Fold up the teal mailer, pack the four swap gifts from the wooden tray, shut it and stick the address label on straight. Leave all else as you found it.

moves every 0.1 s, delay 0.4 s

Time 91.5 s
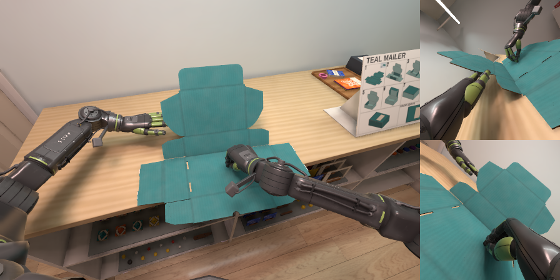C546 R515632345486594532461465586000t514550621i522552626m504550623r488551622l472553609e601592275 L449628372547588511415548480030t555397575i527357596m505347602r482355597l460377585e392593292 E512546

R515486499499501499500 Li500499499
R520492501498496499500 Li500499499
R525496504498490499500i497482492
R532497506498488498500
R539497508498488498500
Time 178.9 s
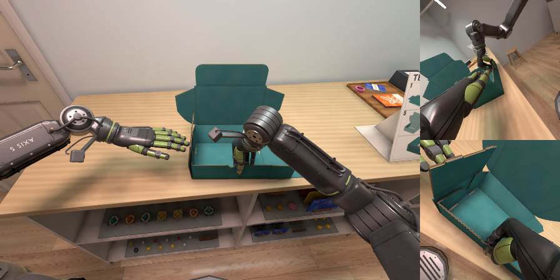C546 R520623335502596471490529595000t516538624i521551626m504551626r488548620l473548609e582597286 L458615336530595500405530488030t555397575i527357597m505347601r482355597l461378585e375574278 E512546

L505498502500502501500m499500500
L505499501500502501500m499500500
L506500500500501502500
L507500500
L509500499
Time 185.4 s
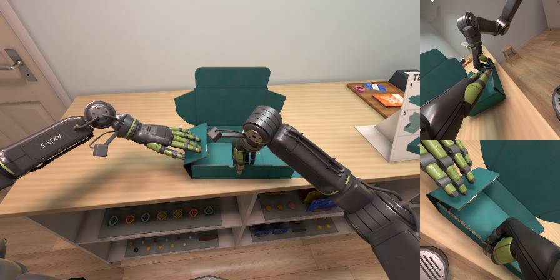C546 R520623335502595470490530595000t515538624i521551626m504551626r488548620l473548609e582597286 L467616338523597499403523491025t555397575i527356597m503358613r482355597l461378585e381580286 E512546

L472510501502500493500m500498498
L474509501502500494500m500496496
L476508501502500494500m499495495
L479507501501501494500
L484505502501501494500m499498497
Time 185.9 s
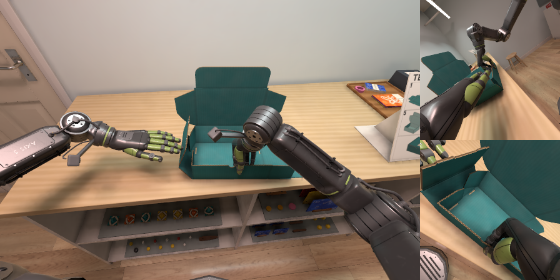C546 R520623335502595470490530595000t515538624i521551626m504551626r488548620l473548609e582597286 L454619338538593500408538492027t555397575i527356597m505353608r483355597l461378585e375577277 E512546

L491500502502500492500
L497493502502500490500
L501488502501500488500
L504484502500500487500
L508483502500500487500
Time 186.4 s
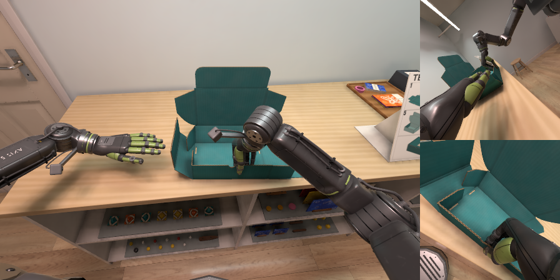C546 R520623335502595470490530595000t515538624i521551626m504551626r488548620l473548609e582597286 L441624340551586503414551494030t555397575i527356597m505347603r483355597l461378585e373577273 E512546

L511483502501500488500
L516484503501500488500
L521485504501500488500
L526485504501500488500
L530485504501500489500
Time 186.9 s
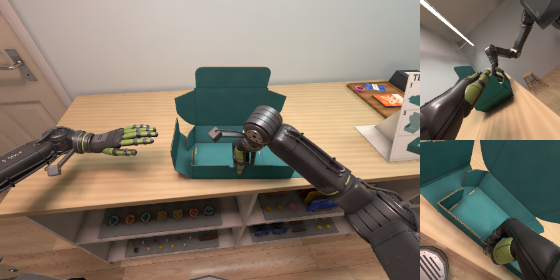C546 R520623335502595470490530595000t515538624i521551626m504551626r488548620l473548609e582597286 L443616342570572504428570495030t555397575i527356597m504347602r482355597l461378585e375581272 E512546

L525489503500500491500
L513494501
hold
hold
hold
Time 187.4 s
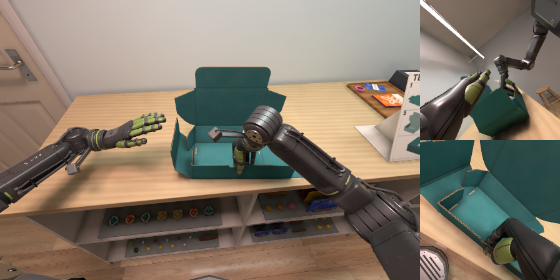C546 R520623335502595470490530595000t515538624i521551626m504551626r488548620l473548609e582597286 L455608344582556505444583497030t555397575i527356597m504347602r483355597l461378585e379589275 E512546

Lt503501501i499502502m500500501
Lt519518511i498510511m500506507r500502502
Rt503532484i498477489m500496498r501497499 Lt521547529i496521519m500519515r502511511l501502503
Lt500575543i496529521m500532518r503522518l505507509
Lt457589539i496528517m500533515r504530519l509514514
Lt446570521m500523509r503521512l509514513
Lt455542504m500515504r502514506l506508507
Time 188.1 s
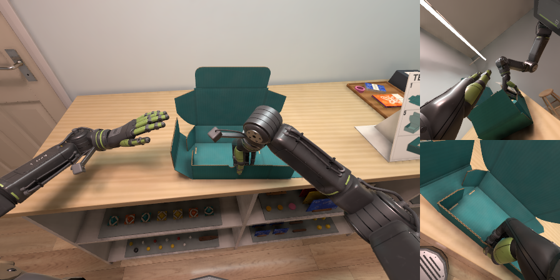C546 R520623335502595470490530595000t515538624i521551626m504551626r488548620l473548609e582597286 L458607345585553505447585496032t561400577i526359600m504348604r483355598l461378585e381591276 E512546

Lt482519497r501508503l503505503
Lt490508497l501503502
L499500499t495488500i500515501m500513500r500515500l501510506
L496502499t496485501r500513500l501510505
L495504500500501500500t499486501i500513500m499512500r500511500l501510504
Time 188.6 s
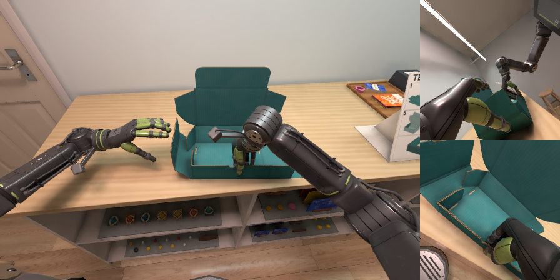C546 R520623335502595470490530595000t516538624i521551626m504551626r489548620l473548609e582597286 L458607345585553505447585496096t525505625i521393624m504389625r487387620l471392600e380591276 E512546

L497505500t500495500r500505500l500504502
L499507499t500498500m500505500r500505500l500502501
L500508499501501501500t500499500i500501500m501500500r500504500
L506509499t500494500i500504500m500501500r500503500
L515510500500500502500t500499500i500501500m500503500
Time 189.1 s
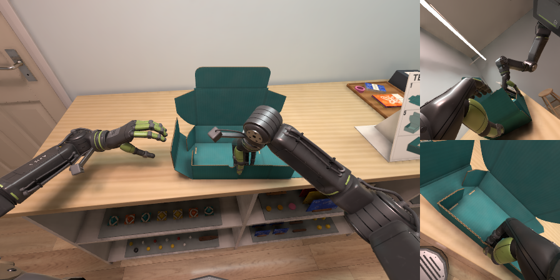C546 R520623335502595470490530595000t516538624i521551626m504551626r489548620l473548609e582597286 L457608345585553504447585497075t515497624i521409625m504405625r488405622l472407608e381592276 E512546

L521507499500500503500t500501500i500499500
L522499499500500504500
L522494499500500504500
L522493500500500505500
L522494500500500505500
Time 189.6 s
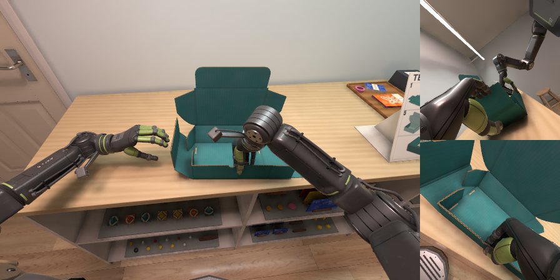C546 R520623335502595470490530595000t516538624i521551626m504551626r489548620l473548609e582597286 L458613345584554504446584498067t515493624i521413625m504408625r488410622l472409609e383594277 E512546

L524496500500500506500
L525498500500500507500
L523499500500499507500
L520501500500499507500
L518502500499500508500
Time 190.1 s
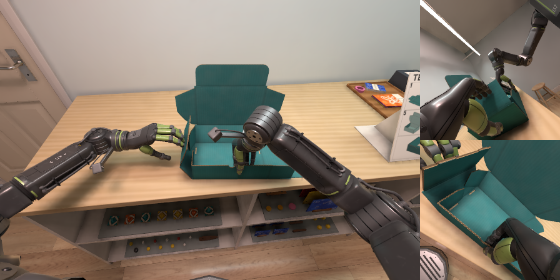C546 R520623335502595470490530595000t516538624i521551626m504551626r489548620l473548609e582597286 L470613345579561503439579498068t515495625i521411625m504411625r488411622l472409609e385594281 E512546

L516503500499500509500
L514504499500500509500
L511504499500500508500m499500500
L510503499500500507500
L509503499500500505500
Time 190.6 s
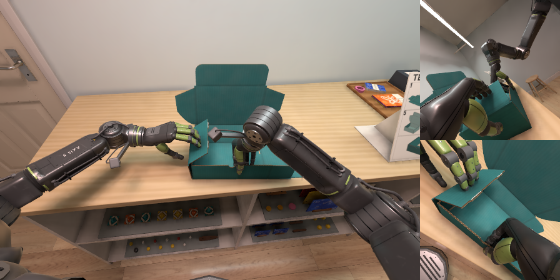C546 R520623335502595470490530595000t516538624i521551626m504551626r489548620l473548609e582597286 L481613346571570503430571497068t515495625i521411625m504412625r488411622l472409609e387592287 E512546

L508503499500500505500m500498501
L507504498500500505500
L506506498499500505500
L505507498499500505500
L505507498m500496502
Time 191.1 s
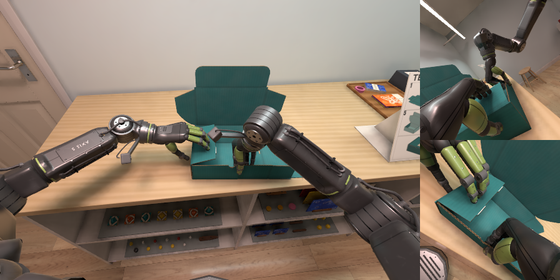C546 R520623335502595470490530595000t516538624i521551626m504551626r489548620l473548609e582597286 L486615346560580503420561497068t515495625i521411625m504412625r488411622l472409609e389589291 E512546

Lm500496503
Lm500495503
hold
L504507498499501502500
L504505498499501501500m499494503
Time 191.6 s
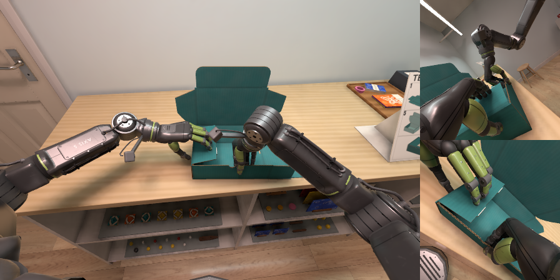C546 R521623335502595470490530595000t515538624i521551626m504551626r489548621l473548609e582597286 L488615346556583504417556496068t515495625i521411625m504413624r488411622l472409609e390588293 E512546

L504504498499501500500m499494503
L503503498499501500500
L501501498500501499500m500498502
L501500498500500499500m500500501
Rt501517493i499488495m500498499r500499499 L501499498500500499500m501501501
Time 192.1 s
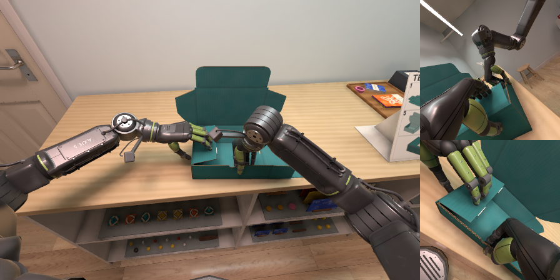C546 R521623335502595470490530595000t516538624i521551626m504551626r489548621l473548609e582597286 L488615346557582503418557496068t515495625i521411625m504413624r488411622l472409609e390588293 E512546

R501503497t500501500i500501500m500500501r500500501 Lm501503500
Rt500498500i500502500m500502500r500502500l500502500 Lt500499500i500501500m501497499
R501502497t500497500i500504500m500505500r500504500l500505500 Lt500491500i500505500m500499498
Rt500495499i500511500m500506498r500511500l499511500 Lt501484499i500509500m500502498
Rt500495500i500511500m500508500l499510500 Lt501487499i500508500m500503499r500503500l500503501
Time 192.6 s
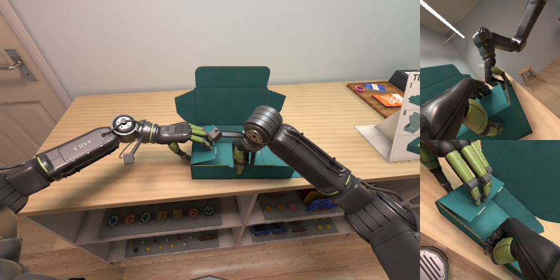C546 R520623335501595470490530595000t516538624i521551626m504551626r489548620l473548609e582597286 L488615346560580503420560496071t515495625i521411625m503407627r488411622l472409609e389589292 E512546

Rt500497499i500506499r499508501l500506500 Lt500494500m500503500r500505500l500505501
Rt500502500i500500499l500505500 Lt500497500i500506500m500505500r500509500l500509500
Rt500497500i500504500m500507500r499508501l500508500
R500497499r500507500l500508500 Lt500498500r500505500
R499496500t500491500i500510500m500510500r500510500l500512500 Lt500499500m500502500r500503500l500502500
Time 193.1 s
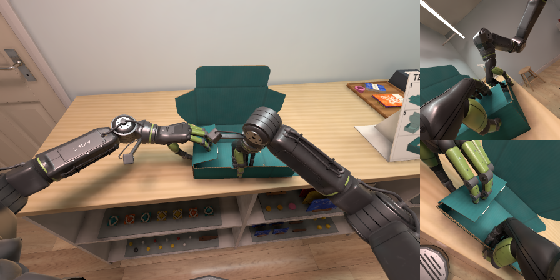C546 R520624334502595469490531595013t516531624i521561626m504557625r488557621l473558609e581597285 L488615345560580503420560496057t516484624i521416625m504408625r488411622l472410609e389589291 E512546

R499496500r500508500
R500494499502501500500t500493500i500507500m500507500r500508500l500508500 Lt499500500
R502490497505503500500 Lr500501500l500501500
R504485496507504500500t500495500i500505500m500505500r500505500l500505500
R505480496508504500500r500503500 Lt500501500r500501500
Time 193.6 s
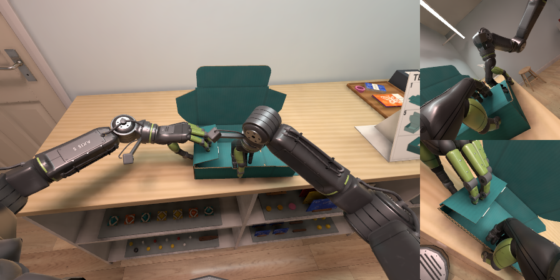C546 R520623335502595469490531595026t515526624i521567625m504567625r488567621l473569609e581597286 L488615345560580503420560496053t516484624i521419625m504413625r488421622l472419609e389589291 E512546

R505476498508504500500t500495500i500504500m500505500r500504500l500504500 Li500503500
R505475499507504500500l500503500e506487505
R508474500506503500500e513478506 Lt500509500i500493500m500498500r500488500l500491500
R514474501505501500500e520470504 Ll500488500
R521473504504499500500e523471500 Lt500506500i500495500m500500501r500493500l500493500
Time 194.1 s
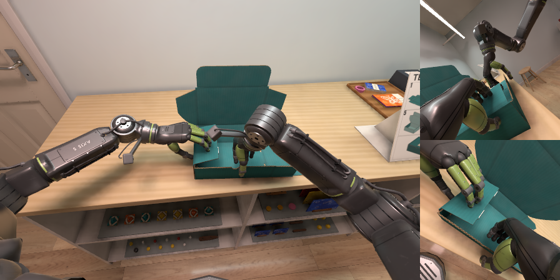C546 R520618334501597477494523597042t515519624i521576625m504576625r487577622l473578609e583595286 L488615345560580503420560496053t515484624i521419625m504414625r488422622l472421609e389589291 E512546

R528472507503499500500 Lt500504500i500497500m500499500r500497500l500497499
R532471509503499500500 Lm500499500
R535471510504499500500 Li500499500
R536472511504499500500 Lm500499500l501501501
R535473512504499500500
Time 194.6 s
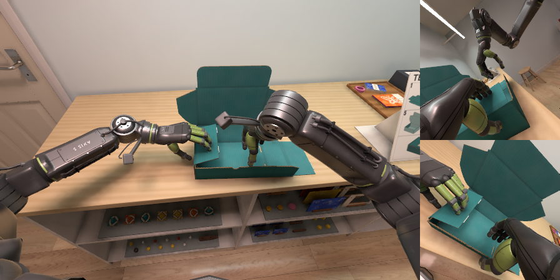C546 R525605335500599489499511599049t515515624i521579625m504580625r487580622l473582609e591584287 L488615345560580503420560496064t515492624i521413625m504412625r488412622l472411609e389589291 E512546

R530476513504499500500
R523479513504499500500 Ll500499500
R515483516503499500500
R509486523502499500500 Lm500500501
R505487531502499500500
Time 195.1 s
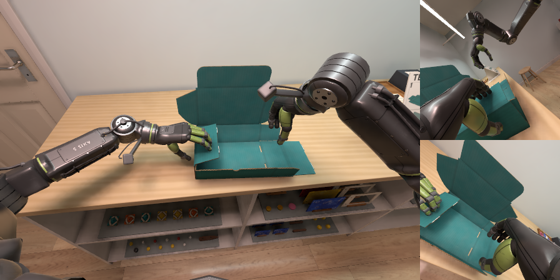C546 R545588342500600496497504600049t515515624i521579625m504580625r487580622l473582609e602576283 L488615345560580503420560496068t515495625i521412625m504411625r488411622l473410609e389589291 E512546

R502488537502499500500
R500490541503499500500 Lm501501500
R500492542503499500500
R500494537
R500496526503499500500
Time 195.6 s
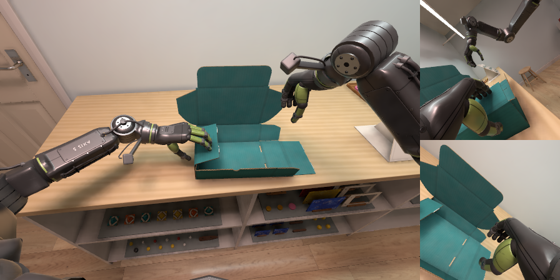C546 R553579355500600501495499600049t515515624i521579625m504580625r487580622l473582609e601571285 L488615345560580503420560496069t515495625i521412625m504410625r488411622l473410609e389589291 E512546

R500499514 Lm500502500
R501504504
R501511499
R501519498 Lm500502500
R501525498
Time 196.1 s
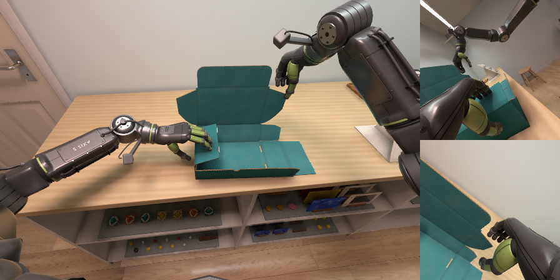C546 R552576375500600504492496600049t515515624i521579625m504580625r487580622l473582609e591565292 L488615345560580503420560496069t515495625i521412625m505410625r488411622l473410609e389589291 E512546

R500529497
R500523497
R500510498 Lm499502500
R501501499
hold
